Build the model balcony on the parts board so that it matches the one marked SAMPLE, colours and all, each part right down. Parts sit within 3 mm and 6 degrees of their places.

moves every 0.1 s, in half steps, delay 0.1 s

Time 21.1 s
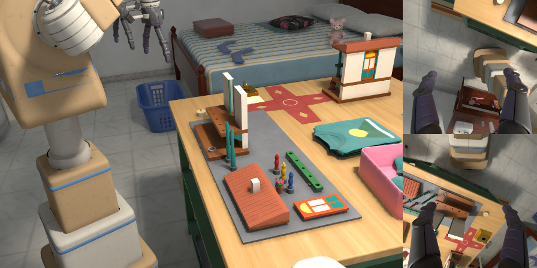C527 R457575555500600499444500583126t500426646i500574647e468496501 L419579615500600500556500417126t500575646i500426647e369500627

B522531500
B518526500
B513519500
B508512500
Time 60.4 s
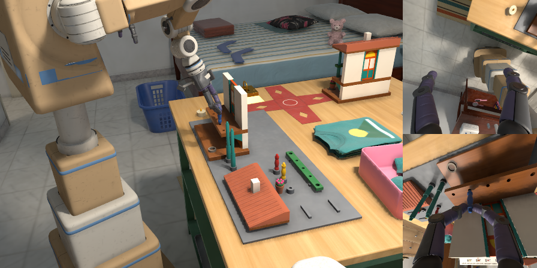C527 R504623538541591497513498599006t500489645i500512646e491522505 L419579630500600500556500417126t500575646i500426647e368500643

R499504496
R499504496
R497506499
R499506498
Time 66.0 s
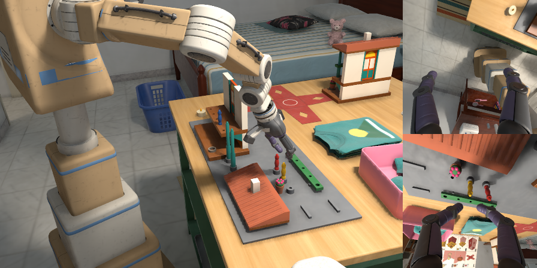C527 R548635481537591520454499589026t500479646i500521646e498535430 L419579630500600500556500417126t500575646i500426647e368500643

R496512501
hold
hold
hold
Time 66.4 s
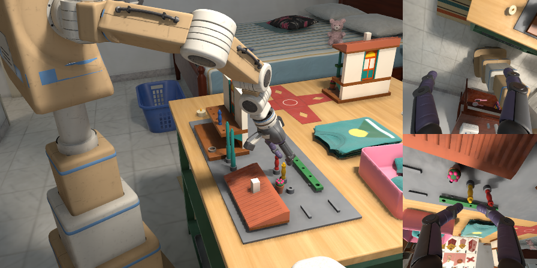C527 R548637481537591520454499589026t500479646i500521646e499537431 L419579630500600500556500417126t500575646i500426647e368500643

R497496499
hold
R496496501
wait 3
R496500499
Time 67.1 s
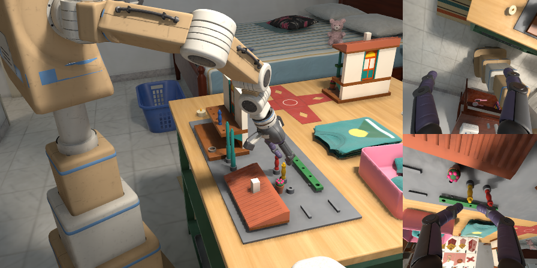C527 R548637481537591520454499589026t500479646i500521646e499536431 L419579630500600500556500417126t500575646i500426647e368500643

R496504499
R496510499
R497514499
R498516501
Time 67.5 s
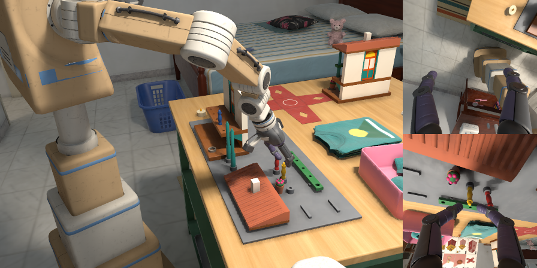C527 R547640481537591520454499589026t500479646i500521646e499538431 L419579630500600500556500417126t500575646i500426647e368500643

R496516501
R496512501
R496506501
hold
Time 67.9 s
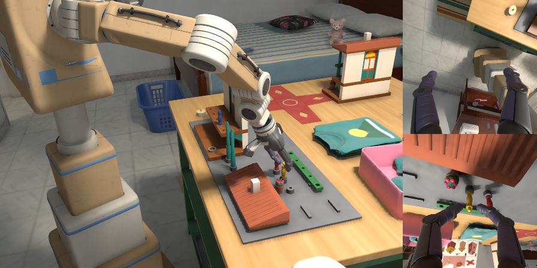C527 R547643481537591520454499589026t500479646i500521646e499540433 L419579630500600500556500417126t500575646i500426647e368500643

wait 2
R499498498t500504500i500496500
hold
R499498498t500504500i500496500
Rt500504500i500496500
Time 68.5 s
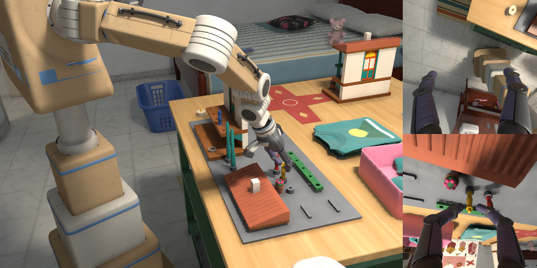C527 R547643481537591520454499589019t500482646i500518646e499540433 L419579630500600500556500417126t500575646i500426647e368500643

Rt500504500i500496500
Rt500504500i500496500
Rt500504500i500496500
Rt500504500i500496500
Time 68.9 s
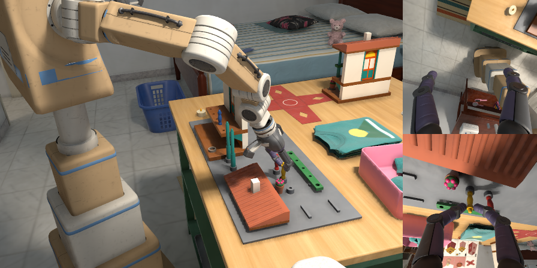C527 R547643481537591520454499589011t500486646i500514646e499540433 L419579630500600500556500417126t500575646i500426647e368500643

Rt500503499i500495498
Rt500508496i500486494
Rt500514493i500478489
Rt500514493i500478489
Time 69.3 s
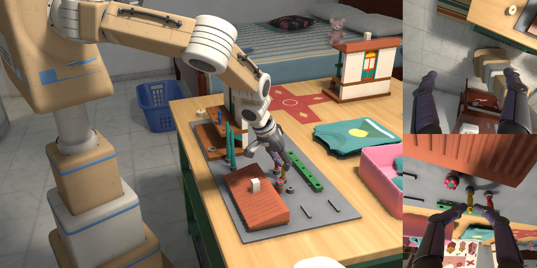C527 R547643481537591520454499589008t500488645i500513646e499540433 L419579630500600500556500417126t500575646i500426647e368500643

Rt500515493i500477489
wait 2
R497488499
R497478499
R498464501
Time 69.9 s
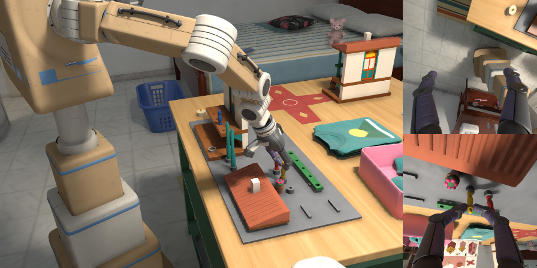C527 R547642481537591520454499589007t500489645i500512646e499539432 L419579630500600500556500417126t500575646i500426647e368500643

R496454501
R496438501500502500500
R492428503500506500500
R482424510498512501500
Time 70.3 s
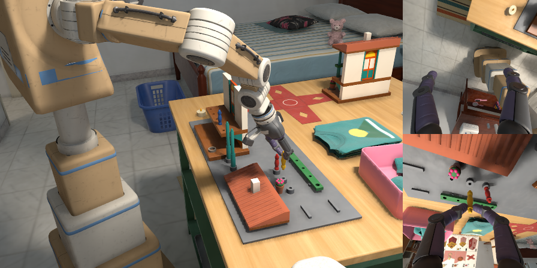C527 R547630481537591519456499590007t500489645i500512646e497534428 L419579630500600500556500417126t500575646i500426647e368500643

R471424519498516501500e504466501
R460428525498516501500
R456436526500516500500
R451442530500516500500
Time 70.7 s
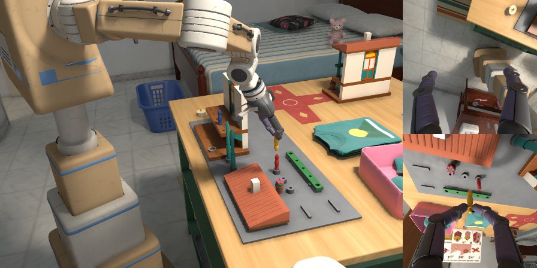C527 R540616485540591515466499594007t500489645i500512646e497528427 L419579630500600500556500417126t500575646i500426647e368500643

R448446533498516501500
R447450536499514503500
R445452543498516501500
R445462547498518501500e525462582
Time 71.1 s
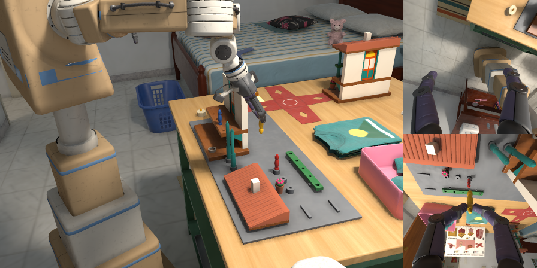C527 R528605494541591510477500597007t500489645i500512646e501523435 L419579630500600500556500417126t500575646i500426647e368500643

R445472555498518501500e524450604
R451482564498518501500e517444619
R456488573500518500500e506446631
R458498572498516501500e495460625
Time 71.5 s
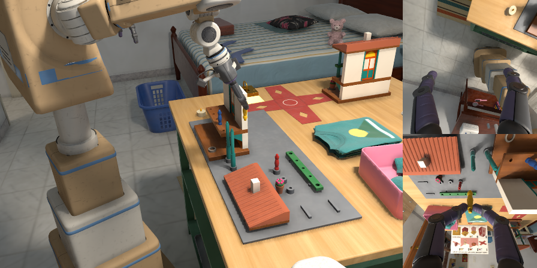C527 R520602505542591505488500599006t500489645i500512646e504512458 L419579630499600500556500417126t500575646i500426647e368500643

R460500572498512501500
R461504569501512502500e479482607
R465502570501512502500
R468500571500510500500
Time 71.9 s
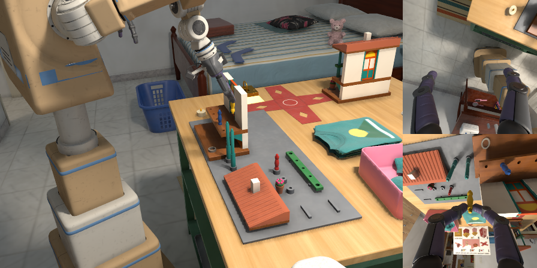C527 R513603520542591501498500600006t500489645i500512646e500508481 L419579630500600500556500417126t500575646i500426647e368500643

R468502571500510500500e469504585
R468506571502512499500e459496587
R468508573502512499500
R468512571500512500500e455516577
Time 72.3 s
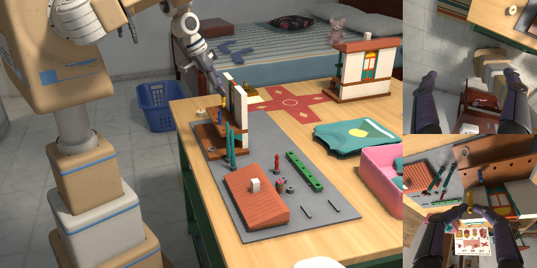C527 R506605535542591497506500600006t500489645i500512646e492508499 L419579630500600500556500417126t500575646i500426647e368500643

R471520568501514502500
R479536554
R487554534502504499500
R493554517
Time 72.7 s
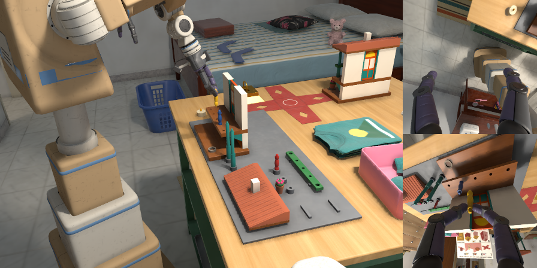C527 R502612547541591494513501599006t500489645i500512646e485516511 L419579630500600500556500417126t500575646i500426647e368500643

R497546510
R499534504
R500522500
R499512498
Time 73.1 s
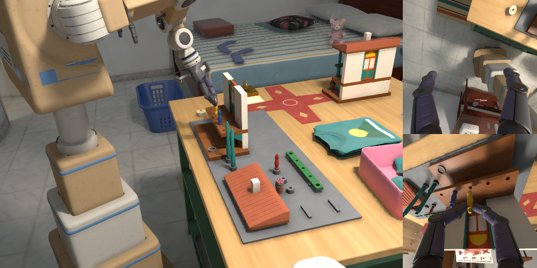C527 R501621549541591494513501599006t500489645i500512646e483523514 L419579630500600500556500417126t500575646i500426647e368500643

hold
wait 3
R501496496
R501498496
R501498496
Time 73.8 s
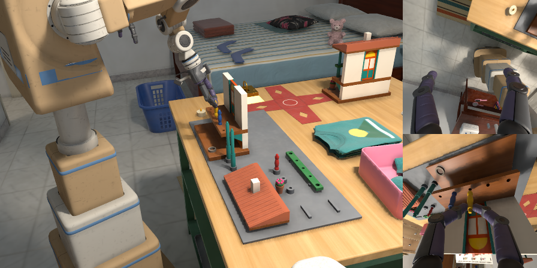C527 R502621549542591494513500599006t500489645i500512646e483523513 L419579630500600500556500417126t500575646i500426647e368500643

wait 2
R499498496
R498498494502500499500
R498500494504500499500
R500500494504500499500
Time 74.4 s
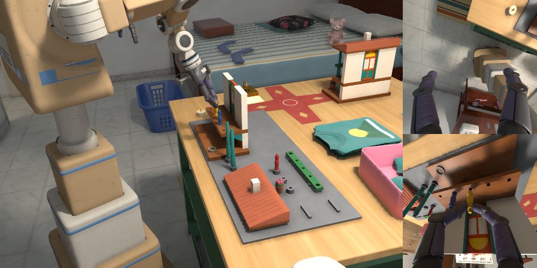C527 R502621549542591495512500599006t500489645i500512646e484523513 L419579630500600500556500417126t500575646i500426647e368500643

R500502494
R501502496502500499500
R499504496
R499504496
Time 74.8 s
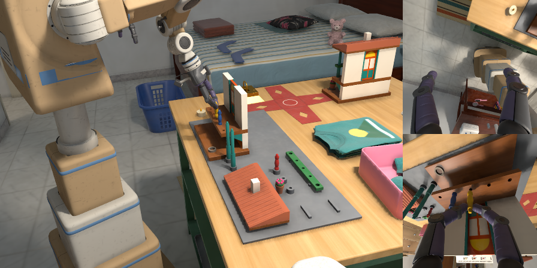C527 R502622549542591497513498599006t500489645i500512646e484524512 L419579630500600500556500417126t500575646i500426647e368500643

R499504496
R499504498
R499504498
R499498496
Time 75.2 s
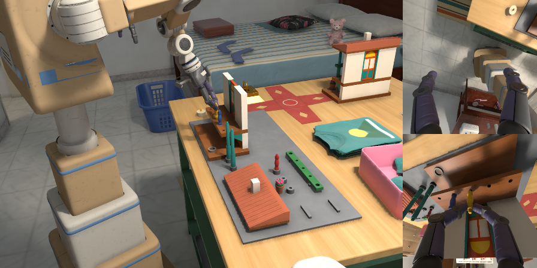C527 R502623549542590497513498599006t500489645i500512646e484525513 L419579630500600500556500417126t500575646i500426647e368500643

hold
hold
hold
hold
hold
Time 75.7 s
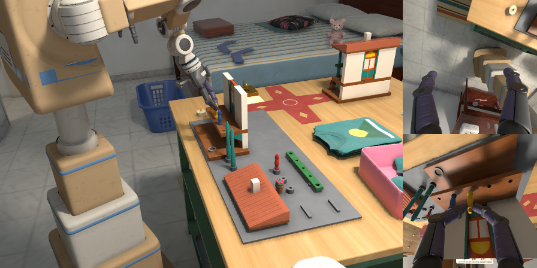C527 R502623549542591497513498599006t500489645i500512646e484525513 L419579630500600500556500417126t500575646i500426647e368500643

hold
R499496498
hold
R499498498
R499500496
